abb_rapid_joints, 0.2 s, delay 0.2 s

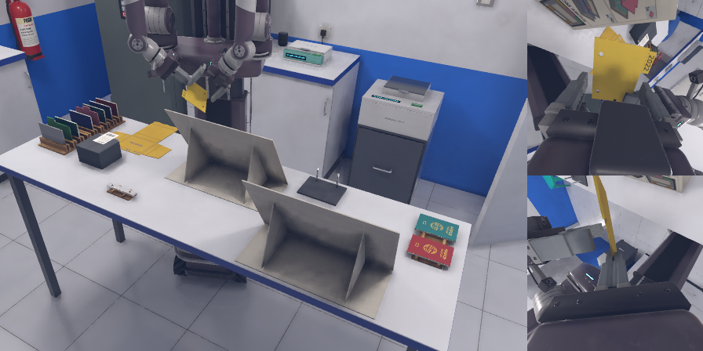R joints 1 7 38 130 72 49 108, 232 -33 304, -18 72 -67, -6 -69 -73, 2. L joints -3 -4 53 120 77 45 -56, 267 26 291, -6 -69 -73, 26 -71 65, 94. Torso joints 855. Base. Camera 1700 408 915, -82 -8 -56, -12 99 3
T_ROB_R: MoveAbsJ [1.3,7.5,38.4,130.4,71.8,49.1,107.6], vmax, fine, tool0;
T_ROB_R: g_MoveTo 2.2;
T_ROB_L: MoveAbsJ [-2.6,-3.5,53.1,119.5,76.7,45.0,-55.8], vmax, fine, tool0;
T_ROB_L: g_MoveTo 94.0;
Set_torso [855.0];
Set_base [0.0,0.0,0.0];

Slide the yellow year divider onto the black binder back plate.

T_ROB_R: MoveAbsJ [1.3,7.5,38.6,130.4,72.0,49.1,107.4], vmax, fine, tool0;
T_ROB_R: g_MoveTo 0.0;
T_ROB_L: MoveAbsJ [-2.0,-3.0,54.2,118.7,77.3,46.0,-57.2], vmax, fine, tool0;
